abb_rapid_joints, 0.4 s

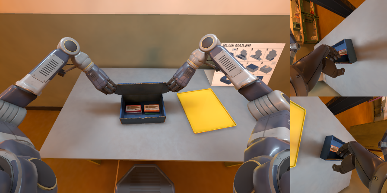R joints 38 76 -70 69 103 -98 -134, 530 -157 202, 40 32 -86, -87 42 -25, 40, tips 15 19 125, 21 75 125, 4 73 126, -13 74 122, -28 76 109. L joints 47 77 -74 75 106 -95 -131, 514 194 202, 43 -28 -86, 82 51 24, 40, tips 16 -19 124, 21 -74 125, 4 -74 125, -12 -75 122, -27 -78 109. Torso joints 602. Base. Head 0 53. Camera 108 0 655, 60 0 -80, 0 -100 0
T_ROB_R: MoveAbsJ [38.3,75.8,-70.1,69.3,103.0,-98.3,-134.0], vmax, fine, tool0;
T_ROB_R: g_MoveTo 39.5;
T_ROB_R: Set_thumb [15.4,19.2,124.7];
T_ROB_R: Set_index [20.9,74.5,125.4];
T_ROB_R: Set_middle [3.8,73.0,125.8];
T_ROB_R: Set_ring [-12.7,74.5,121.9];
T_ROB_R: Set_little [-27.8,75.6,109.1];
T_ROB_L: MoveAbsJ [47.1,77.0,-74.1,75.0,106.5,-95.1,-131.2], vmax, fine, tool0;
T_ROB_L: g_MoveTo 40.3;
T_ROB_L: Set_thumb [15.5,-18.8,124.2];
T_ROB_L: Set_index [21.0,-73.7,125.3];
T_ROB_L: Set_middle [4.3,-74.4,125.3];
T_ROB_L: Set_ring [-12.5,-75.2,121.6];
T_ROB_L: Set_little [-27.5,-78.3,109.5];
Set_torso [602.1];
Set_base [0.0,0.0,0.0];
Set_head [0.1,52.7];

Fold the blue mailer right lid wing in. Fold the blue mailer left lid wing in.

T_ROB_R: MoveAbsJ [37.4,75.2,-70.8,68.0,102.4,-97.3,-134.9], vmax, fine, tool0;
T_ROB_R: g_MoveTo 24.0;
T_ROB_R: Set_thumb [14.5,26.8,124.7];
T_ROB_R: Set_index [20.9,66.1,125.4];
T_ROB_R: Set_middle [3.8,62.9,125.8];
T_ROB_R: Set_ring [-12.6,64.3,121.9];
T_ROB_R: Set_little [-27.8,67.1,109.1];
T_ROB_L: MoveAbsJ [46.2,76.3,-75.0,73.9,105.8,-94.0,-132.0], vmax, fine, tool0;
T_ROB_L: g_MoveTo 27.4;
T_ROB_L: Set_thumb [14.5,-24.0,124.2];
T_ROB_L: Set_index [21.0,-65.4,125.3];
T_ROB_L: Set_middle [4.3,-66.0,125.3];
T_ROB_L: Set_ring [-12.5,-66.8,121.6];
T_ROB_L: Set_little [-27.4,-71.6,109.5];
Set_base [0.0,0.1,0.0];
